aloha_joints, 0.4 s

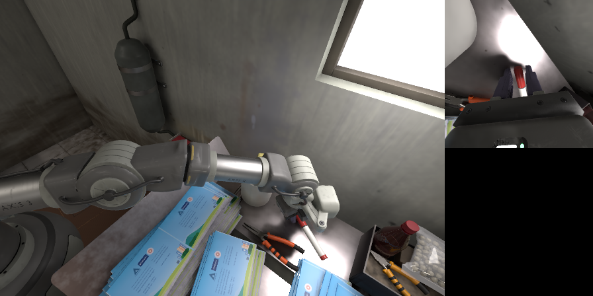R joints -6 77 -17 30 22 57 74, 794 37 849, 31 6 -95, 93 18 31, 29. Torso joints 79. Camera 538 -207 1399, 10 69 -71, 99 -13 1
[-0.106, 1.337, -0.297, 0.519, 0.387, 1.000, 1.296, 0.31, 0.079]

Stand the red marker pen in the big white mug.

[-0.106, 1.338, -0.298, 0.517, 0.387, 1.001, 1.297, 0.26, 0.079]
